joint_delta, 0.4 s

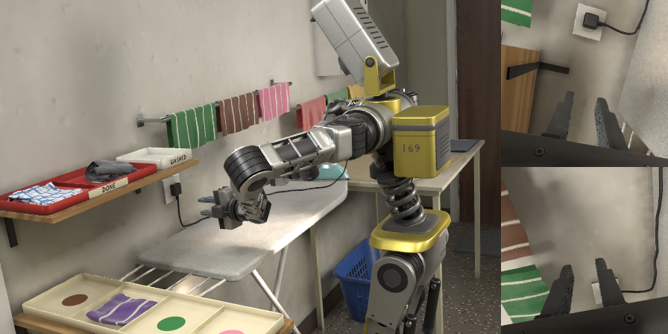R joints 85 26 -121 113 -17 -92 28, 537 -85 1050, 100 1 -1, -1 0 -100, 29. L joints 93 72 -136 126 -46 -58 38, 483 268 1031, 98 -15 -8, -9 0 -100, 27. Torso joints 474. Base. Camera -519 1482 1513, 55 -80 -24, -84 -54 -10

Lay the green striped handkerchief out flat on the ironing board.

R464445483397402473539500 L321317656384452316486499 T506 B500500500
